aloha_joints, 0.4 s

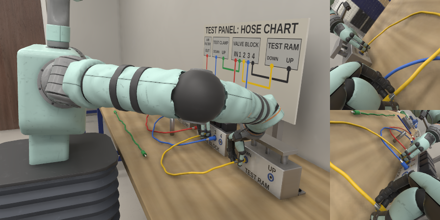R joints 75 73 -80 90 145 -62 -58, 505 -254 48, 7 0 -100, 2 100 0, 13, tips 13 24 105, 20 50 106, 7 50 105. L joints 65 25 -47 83 100 -84 -10, 505 -32 48, 7 0 -100, 0 100 0, 13, tips 12 -24 105, 20 -50 106, 5 -50 106. Torso joints 259. Base. Camera 59 -868 411, 32 91 -27, 94 -34 0
[1.126, 0.437, -0.812, 1.449, 1.752, -1.461, -0.181, 0.16, 0.012, -0.024, 0.105, 0.020, -0.050, 0.106, 0.005, -0.050, 0.106, 1.304, 1.273, -1.397, 1.566, 2.537, -1.082, -1.016, 0.16, 0.013, 0.024, 0.105, 0.020, 0.050, 0.106, 0.007, 0.050, 0.105, 0.259, 0.000, 0.000, 0.000]

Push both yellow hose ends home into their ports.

[1.104, 0.452, -0.817, 1.509, 1.710, -1.444, -0.171, 0.27, 0.012, -0.022, 0.105, 0.020, -0.056, 0.106, 0.006, -0.056, 0.106, 1.284, 1.301, -1.387, 1.616, 2.506, -1.041, -1.041, 0.28, 0.013, 0.022, 0.104, 0.020, 0.055, 0.106, 0.006, 0.057, 0.105, 0.259, 0.000, 0.000, 0.000]
